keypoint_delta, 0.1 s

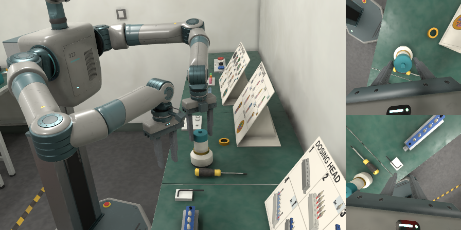R -70 612 907, 0 100 0, -82 0 -58, 44. L 58 648 1129, 0 100 0, 92 0 38, 74. Base. Camera 780, -4 44 90, 100 9 0

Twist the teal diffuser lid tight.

R500500500 L499498500496501509504501491 B500500500
